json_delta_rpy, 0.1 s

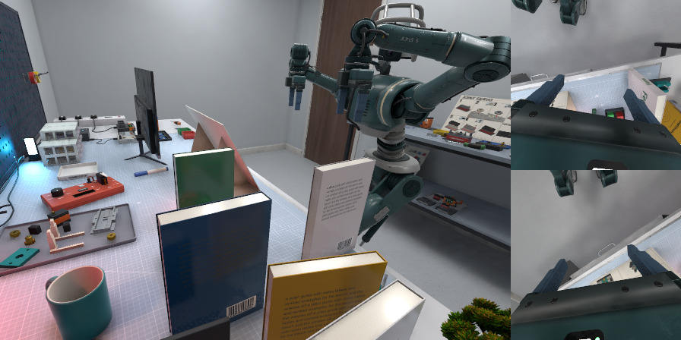R 416 15 289, 0 0 -100, 0 100 0, 110. L 346 391 321, 0 0 -100, 0 100 0, 110. Base. Camera 690 1110 432, -10 -92 -38, -99 9 5

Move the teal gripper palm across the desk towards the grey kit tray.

{"base": {"forward": 4.5, "left": 8.1, "turn_left": 0.0}}
